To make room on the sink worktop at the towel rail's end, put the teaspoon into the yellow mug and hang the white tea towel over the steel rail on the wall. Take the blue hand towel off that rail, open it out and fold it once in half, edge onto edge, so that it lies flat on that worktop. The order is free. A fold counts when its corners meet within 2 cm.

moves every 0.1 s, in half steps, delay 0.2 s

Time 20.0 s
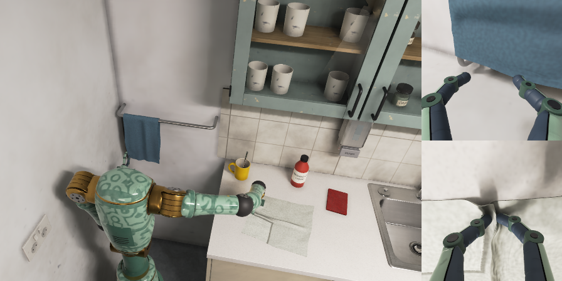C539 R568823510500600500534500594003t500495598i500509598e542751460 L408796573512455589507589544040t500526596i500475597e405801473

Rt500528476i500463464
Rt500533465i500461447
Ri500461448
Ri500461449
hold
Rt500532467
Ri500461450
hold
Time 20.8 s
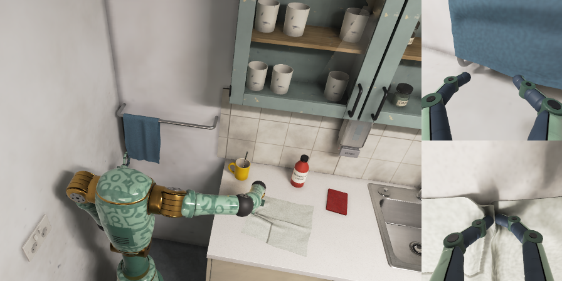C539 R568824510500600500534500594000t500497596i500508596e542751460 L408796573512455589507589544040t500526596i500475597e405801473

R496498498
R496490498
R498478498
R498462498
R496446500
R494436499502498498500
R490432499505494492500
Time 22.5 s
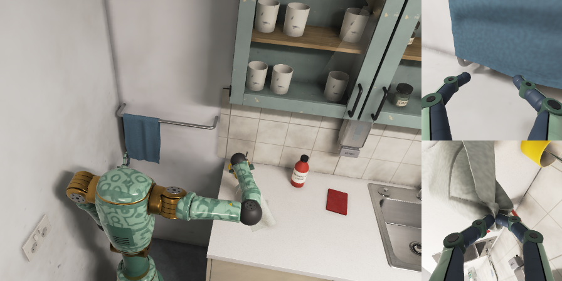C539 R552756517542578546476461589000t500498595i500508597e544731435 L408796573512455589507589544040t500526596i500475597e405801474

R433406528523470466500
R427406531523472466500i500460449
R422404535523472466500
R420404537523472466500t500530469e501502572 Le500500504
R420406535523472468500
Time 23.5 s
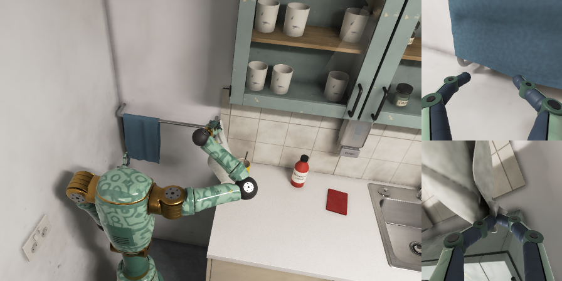C539 R512704537535518592413469540000t500499594i500508596e542729467 L408796573512455589507589544040t500526596i500475597e405801473

R440430559523474468500
R448440568519478472500
R455450576514484479500
R462458583509490489500
R468468589505492492500
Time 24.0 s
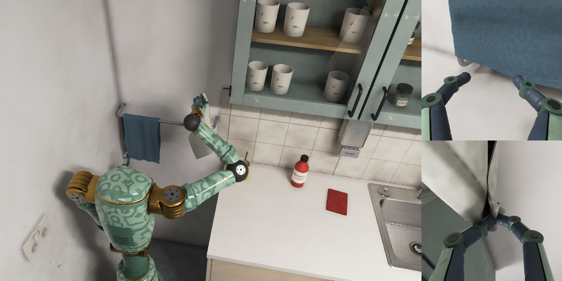C539 R498686556518495598402488517000t500499594i500508596e534725483 L408796573512455589507589544040t500526596i500475597e405801473

R475478594505494492500e453484550
R481484597507494493500
R485486597507494493500
R487490599505494492500
R487492597505494492500
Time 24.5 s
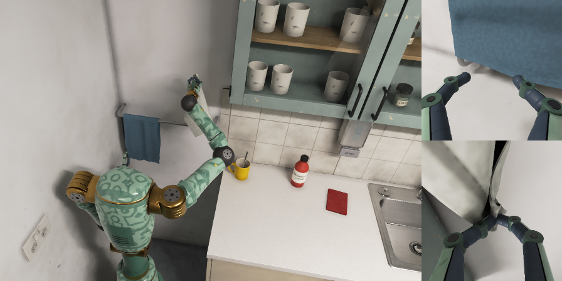C539 R492681584511489599401494510000t500499594i500508596e520721498 L408796573512455589507589544040t500526596i500475597e405801473

R489492593505494492500
R490492585505494494500
R492494562504496496500
R497496536
R501496514
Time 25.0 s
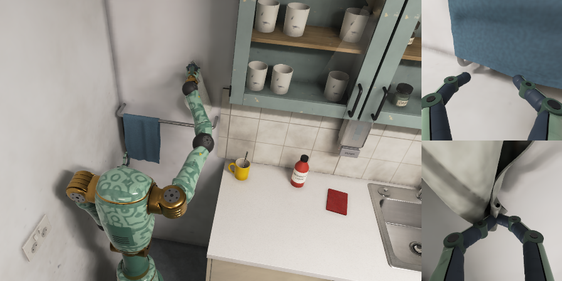C539 R490680606505485599400499505000t500499594i500508596e499715508 L408796573512455589507589544040t500526596i500475597e405801473

hold
hold
hold
hold
hold
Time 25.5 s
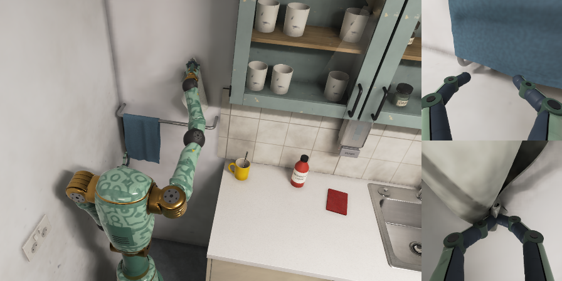C539 R490679608505485599400499505000t500499594i500508596e494713509 L408796573512455589507589544040t500526596i500475597e405801473

R501502492500500498500
R501504490
hold
hold
hold
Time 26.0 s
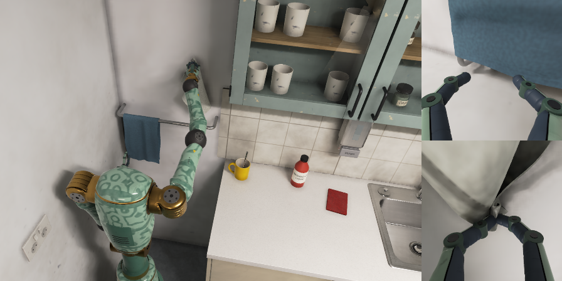C539 R490680608505485599400500505000t500499594i500508596e496714509 L408796573512455589507589544040t500526596i500475597e405801473

hold
hold
hold
hold
R499498494
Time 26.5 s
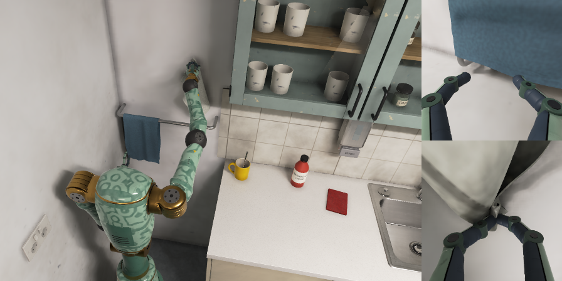C539 R490680608505485599400500505000t500499594i500508596e496714509 L408796573512455589507589544040t500526596i500475597e405801473

hold
hold
hold
hold
hold
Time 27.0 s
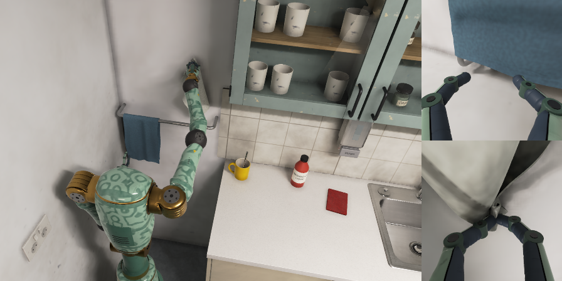C539 R490680608505485599400500505000t500499594i500508596e496714509 L408796573512455589507589544040t500526596i500475597e405801473

hold
hold
hold
hold
hold
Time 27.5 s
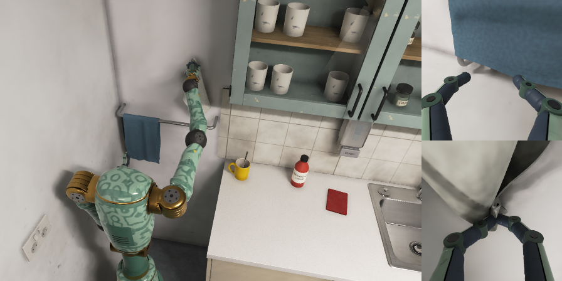C539 R490680608505485599400500505000t500499594i500508596e496714509 L408796573512455589507589544040t500526596i500475597e405801473

hold
hold
hold
hold
R499502494 L498500498
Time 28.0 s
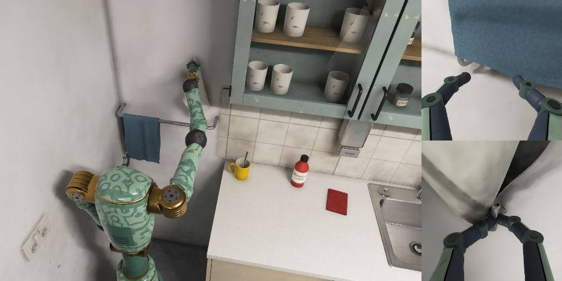C539 R490680608505485599400500505000t500499594i500508596e496714509 L408796573512455589507589544040t500526596i500475597e405801473

R498512496e496514504 L498510498e496510504
R498524496e493530505 L500524498e492526503
R498538496e495544506 L500536498e492538503
R498546496e501554506 L498544498e492542503
R499550494e505558507 L500550496e491542505
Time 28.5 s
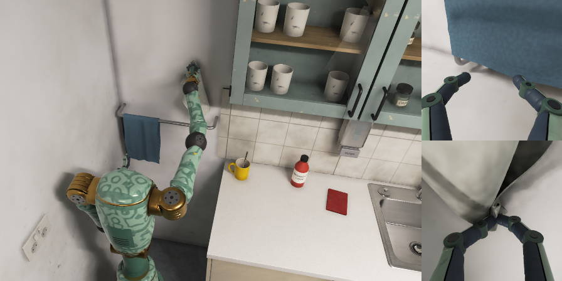C539 R490685608505485599400500505000t500499594i500508596e496720509 L408801573512455589507589544040t500526596i500475597e403806473

R499550494e505556507 L500548496e493542505
R498544496e499548506 L498542498e496542504
R498538496e497544506 L498538498e496542504
R499538494e497544506 L500538498e496542504
R499540494e497546506 L500538498e498542504
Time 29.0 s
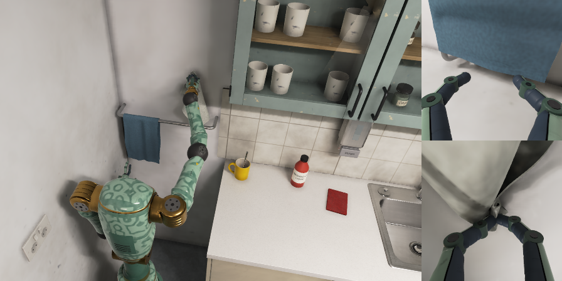C539 R490699608505485599400500505000t500499594i500508596e498735511 L407814573512455588507589544040t500526596i500475597e401818473

R498540496e499548506 L498540498e498542504
R498538496e497544506 L498538498498500500500e496542504
R498540496e499546506 L500540498e496542504
R499538494e499546506 L500538498e495542506
R501538494e499546506 L500536498e495542506
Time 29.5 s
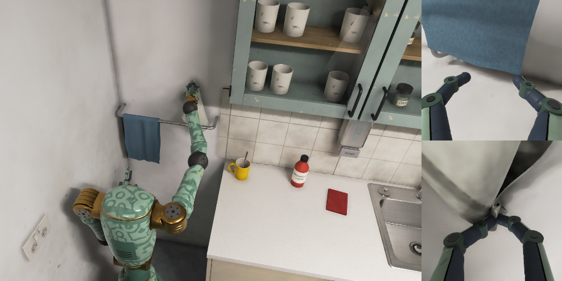C539 R490710608505485599400500505000t500499594i500508596e499748512 L407826573512456589507590544040t500526596i500475597e400830473

R501532494e497542506 L500532498e494542503
R499520494e491530505 L498522498e494538501
Re492514503 L498506498502500500500e496520504
hold
hold
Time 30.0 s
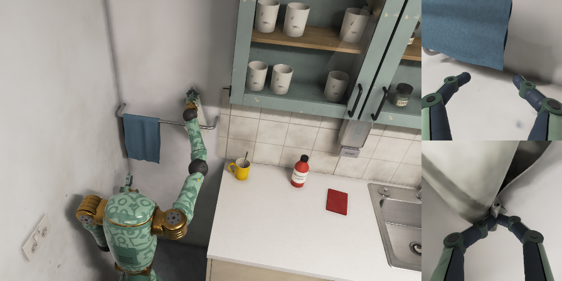C539 R490717608505485599400500505000t500499594i500508596e499758513 L407833573512455589507589544040t500526596i500475597e399840473

hold
L500500498
hold
hold
R498512496
R497524490498500500500
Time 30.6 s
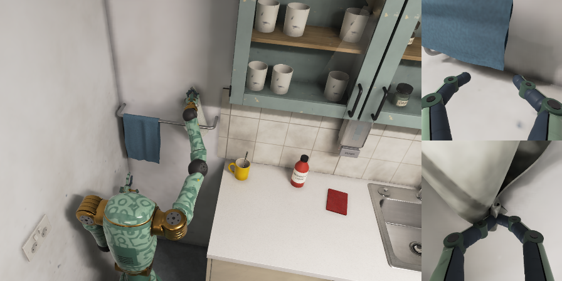C539 R490717608505485599400500505000t500499594i500508596e499758513 L408833573512455589507589544040t500526596i500475597e399839473

R495524463486498501500
R490520433476496502500
R486514412
R483512404
R481520404504506500500
